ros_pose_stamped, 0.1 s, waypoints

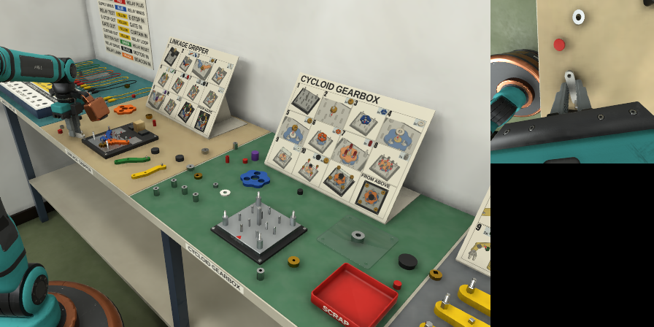R 538 210 867, 0 -1 -100, 100 4 0, 15. Base. Camera -370 -927 1498, 77 39 -50, 45 -89 0
pose: {position: {x: 0.5381, y: 0.2097, z: 0.8669}, orientation: {x: 0.693, y: 0.721, z: -0.003, w: 0.002}}
gripper: {position: 0.0148}
base: {forward: 0.0000, left: 0.0000, turn_left: 0.000}

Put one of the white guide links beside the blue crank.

pose: {position: {x: 0.5381, y: 0.2098, z: 0.8862}, orientation: {x: 0.688, y: 0.726, z: -0.001, w: -0.001}}
gripper: {position: 0.0002}
